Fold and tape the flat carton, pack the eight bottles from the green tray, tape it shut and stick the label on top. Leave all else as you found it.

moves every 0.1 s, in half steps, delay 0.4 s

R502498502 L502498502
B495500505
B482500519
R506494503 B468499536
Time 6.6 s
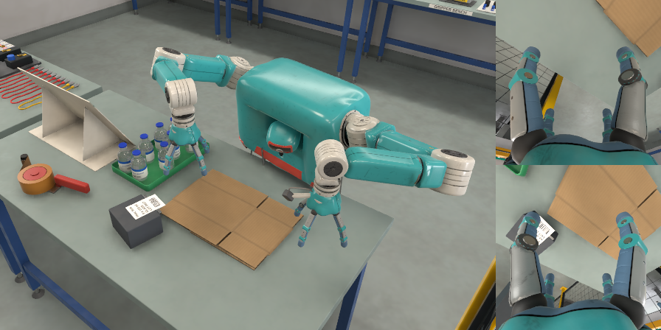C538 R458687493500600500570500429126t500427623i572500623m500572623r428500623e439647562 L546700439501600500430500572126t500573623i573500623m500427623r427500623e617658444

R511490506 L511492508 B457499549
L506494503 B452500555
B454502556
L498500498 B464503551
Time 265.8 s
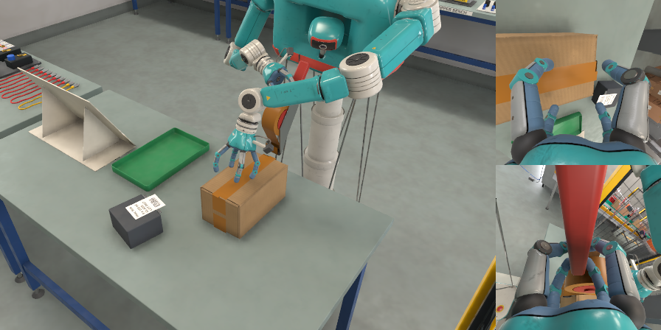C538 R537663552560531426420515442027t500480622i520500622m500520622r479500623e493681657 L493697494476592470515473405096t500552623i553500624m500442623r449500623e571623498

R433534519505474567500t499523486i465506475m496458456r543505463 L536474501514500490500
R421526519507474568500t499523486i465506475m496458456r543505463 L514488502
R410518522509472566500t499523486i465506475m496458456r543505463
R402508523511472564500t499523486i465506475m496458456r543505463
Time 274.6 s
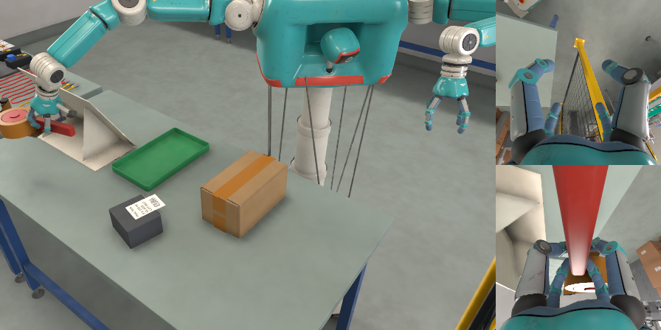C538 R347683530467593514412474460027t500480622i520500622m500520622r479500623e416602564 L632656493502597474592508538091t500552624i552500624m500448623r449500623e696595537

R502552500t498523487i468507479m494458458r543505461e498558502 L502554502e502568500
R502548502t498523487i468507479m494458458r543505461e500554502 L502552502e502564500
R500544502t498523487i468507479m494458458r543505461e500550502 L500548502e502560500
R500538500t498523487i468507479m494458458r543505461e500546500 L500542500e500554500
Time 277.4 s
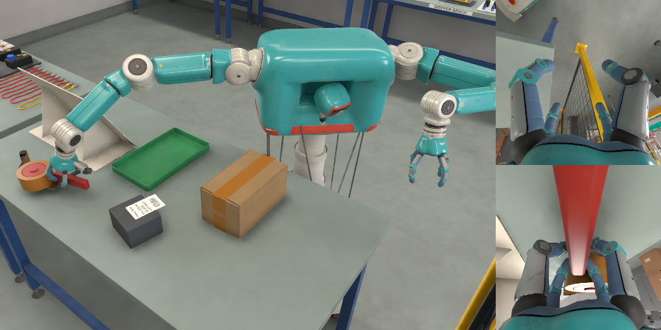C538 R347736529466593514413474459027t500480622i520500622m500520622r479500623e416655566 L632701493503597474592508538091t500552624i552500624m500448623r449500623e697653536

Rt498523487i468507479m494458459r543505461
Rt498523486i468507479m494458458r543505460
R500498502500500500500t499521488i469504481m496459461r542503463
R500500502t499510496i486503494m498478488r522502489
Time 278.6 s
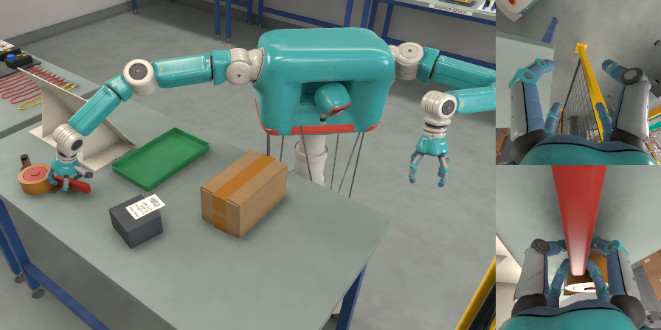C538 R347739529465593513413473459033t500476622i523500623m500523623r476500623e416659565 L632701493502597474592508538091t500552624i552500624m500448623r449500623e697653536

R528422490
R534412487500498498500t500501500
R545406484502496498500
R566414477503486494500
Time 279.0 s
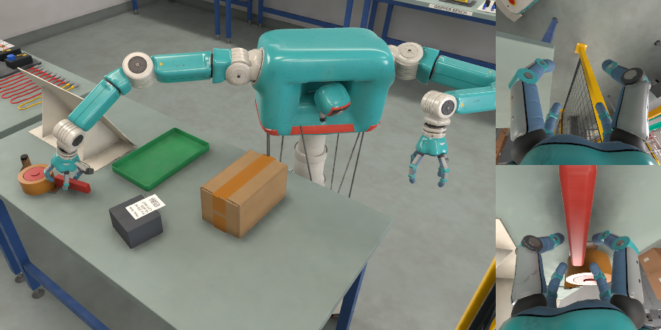C538 R349733528465593513413473459059t500464623i536500623m500536623r464500623e416654566 L632701493503597474592508538091t500552624i552500624m500448623r449500623e697653536

R587434474505472491500
R601454474508460489500
R611468471508450487500
R617476470508446485500
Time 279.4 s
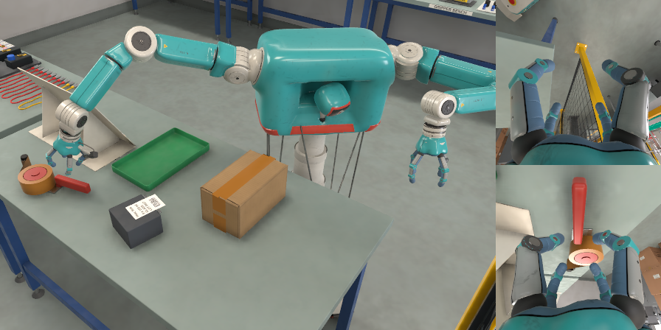C538 R358714525465593513414474456058t500464623i536500623m500536623r464500623e420631564 L632701493503597474592508538091t500552624i552500624m500448623r449500623e696653536

R620480468508446485500
R618480468508446487500e521466521
R617480470506446489500e505482535
R617478470503446490500e494496542
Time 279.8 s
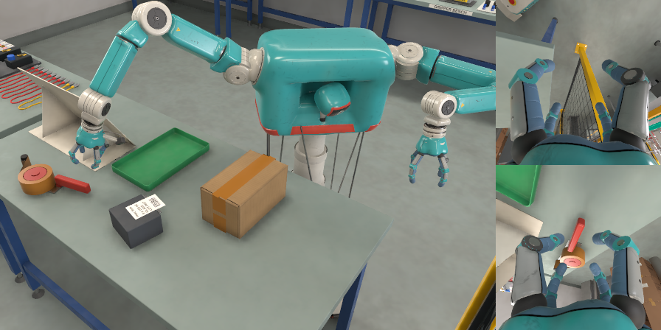C538 R381705519470595508431483430058t500464623i536500623m500536623r464500623e432610557 L632701493503597474592508538091t500552624i552500624m500448623r449500623e696653536

R618478468503444490500e494500529
R618480468503444490500e487510520
R616480468503444492500e482518510
R618480468501444494500
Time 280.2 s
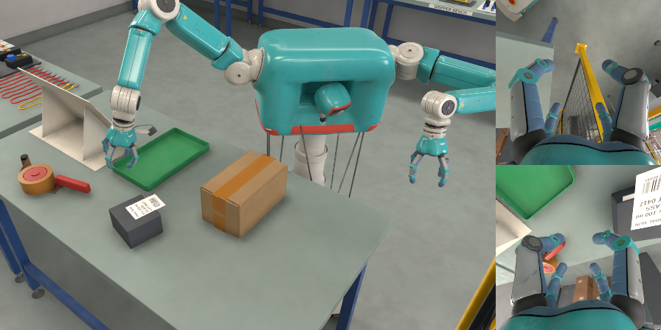C538 R407701511476597501464492407058t500464623i536500623m500536623r464500623e437602562 L632701493503597474592508538091t500552624i552500624m500448623r449500623e696653536

R617480470501446494500
R615480470501446496500e482528473
R611480469499446496500e500512460
R611480469498446498500e523488451
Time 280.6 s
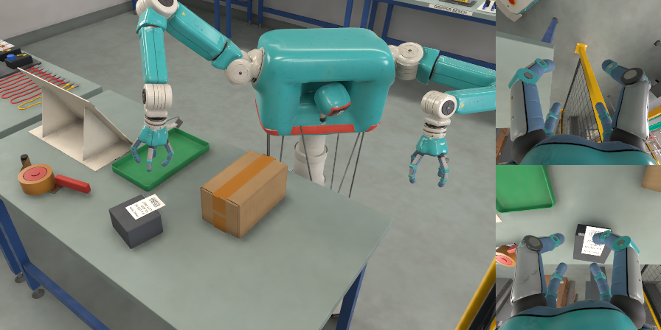C538 R433696504482598494506495400058t500464623i536500623m500536623r464500623e435603567 L632701493503597474592508538091t500552624i552500624m500448623r449500623e697653536

R618478468496444497500
R622478469496444497500e543480441
R622478467494444499500e537494437
R620480466494444499500e537502437
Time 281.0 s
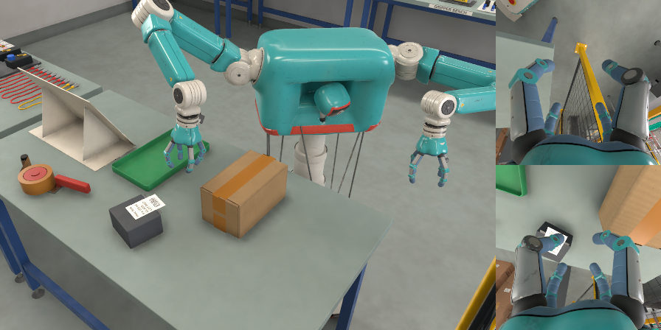C538 R458693497488599488546495411058t500464623i536500623m500536623r464500623e433607561 L632701493503597474592508538091t500552624i552500624m500448623r449500623e697653536

R620478466492444499500e541504437
R618478468492446501500e547504438
R609478471492448503500e551504442
R582484479494460501500e534510456
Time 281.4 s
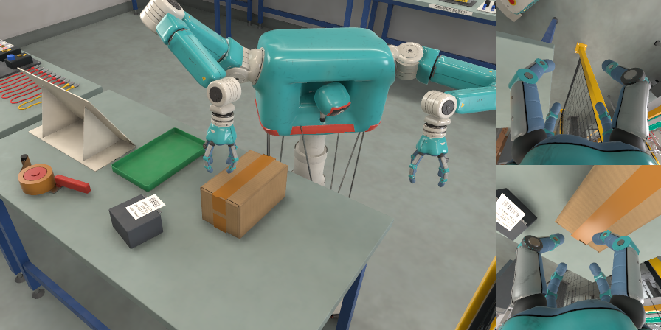C538 R484688489494598481578493438058t500464623i536500623m500536623r464500623e442603548 L632701493503597474592508538091t500552624i552500624m500448623r449500623e697653536

R544490488496480499500e512516475
R515494496496492499500e500514488
R502496500498498500500
hold
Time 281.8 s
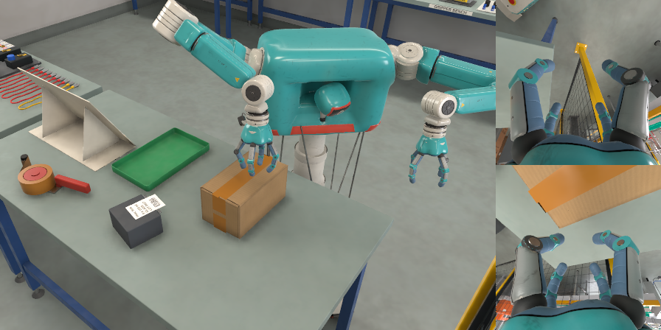C538 R509684483500597476596493474058t500464623i536500623m500536623r464500623e452604534 L632701493503597474592508538091t500552624i552500624m500448623r449500623e697653536

hold
hold
hold
hold
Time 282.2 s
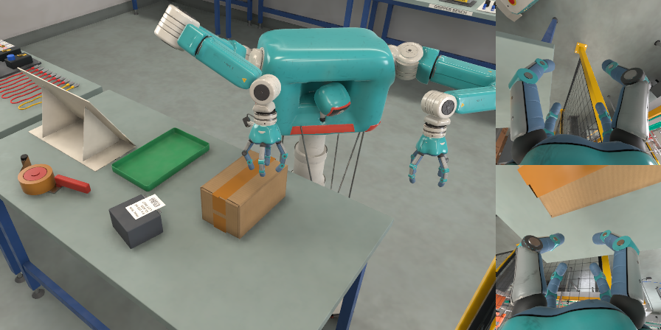C538 R512684481502597474598492479058t500464623i536500623m500536623r464500623e454606531 L632701493503597474592508538091t500552624i552500624m500448623r449500623e697653536

R501498504
hold
hold
hold
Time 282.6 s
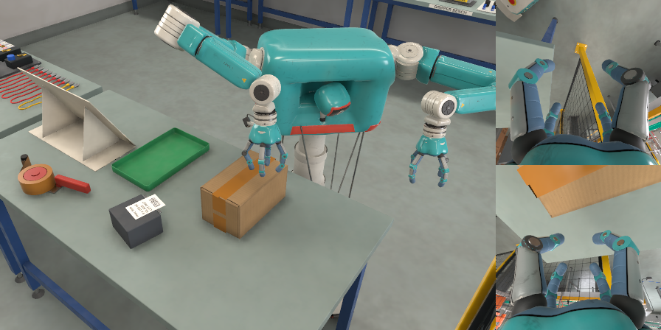C538 R512684481502597474598492479058t500464623i536500623m500536623r464500623e454606531 L632701493502597474592508538091t500552624i552500624m500448623r449500623e697653536

R500492502 L500492502
R500478502e500482502 L500478502e500494500
R500460500e500466502 L500460502e498484502
R500448500e498460502 L500448502e498472500
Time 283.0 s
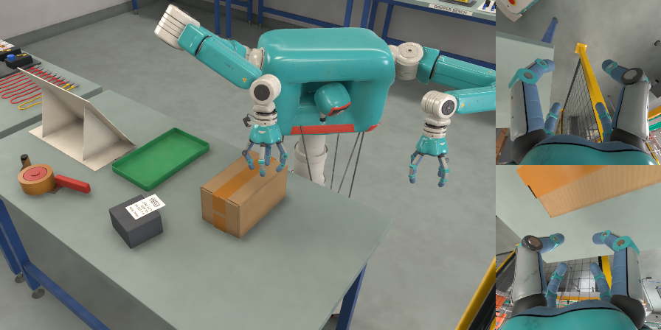C538 R513684482502597474598492479058t500464623i536500623m500536623r464500623e454606531 L632701493502597474592508538091t500552624i552500624m500448623r449500623e697653536

R500450502e498462502 L500450502e498468500
R500456502e498462502 L500456500e498468500
R500460502e498464500 L500460500e498472502
R500462502e498464498 L500462502e498472502
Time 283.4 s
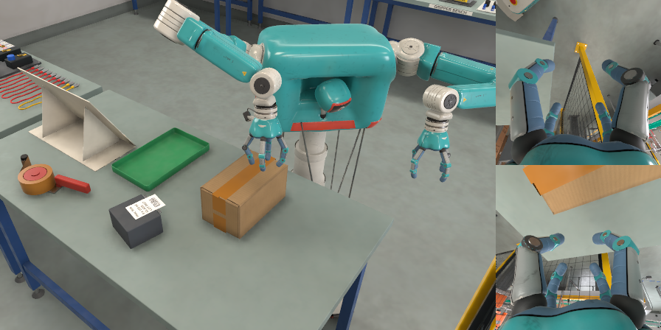C538 R513678482502597474598492479058t500464623i536500623m500536623r464500623e454602531 L632695493502597474592508537091t500552624i552500624m500448623r449500623e696651537

R500464502e501462496 L500464502e500472502
R500478502e503470496 L500476502e500482502
Le502496502
hold
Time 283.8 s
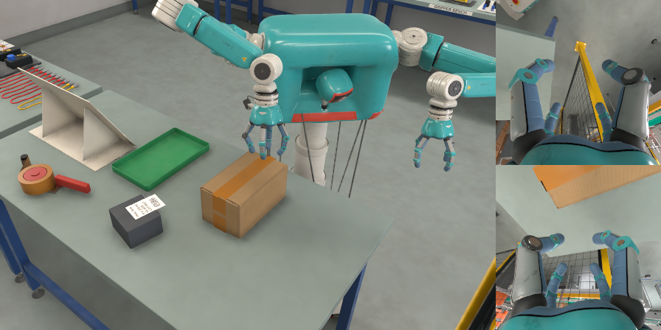C538 R513669482502597474598492479058t500464623i536500623m500536623r464500623e453594531 L632686493502597474592508538091t500552624i552500624m500448623r449500623e696644537

hold
hold
hold
B500500498
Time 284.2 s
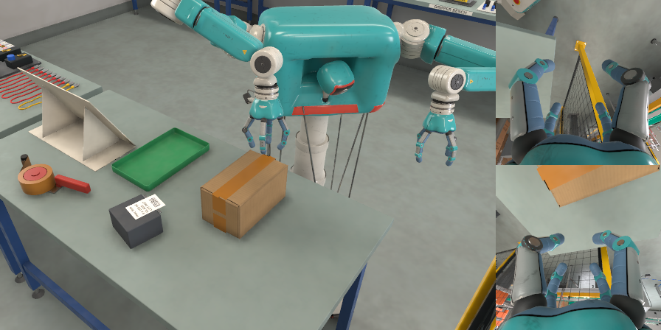C538 R513666482502597474598492479058t500464623i536500623m500536623r464500623e453588531 L632683493502597474592508538091t500552624i552500624m500448623r449500623e696640537

B499500491
B498500480
B497500467
R497496506 L497496504 B496499457
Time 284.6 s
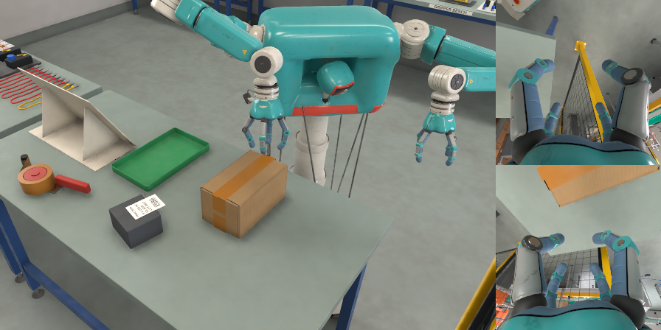C538 R513665482502597474598492479058t500464623i536500623m500536623r464500623e453588531 L632682493502597474592508537091t500552624i552500624m500448623r449500623e696640537

L498498500 B495498449
B494496441
L498498500 B494495432
R500496502 B494494425
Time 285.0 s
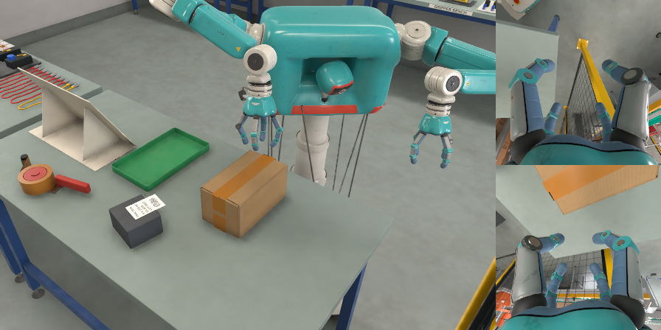C538 R507665486500597474596492473058t500464623i536500623m500536623r464500623e451588537 L627682490501597474595508531091t500552624i552500624m500448623r449500623e694640531

B493492421
B492490416
R500498502 L498498500 B491487413
B491485412
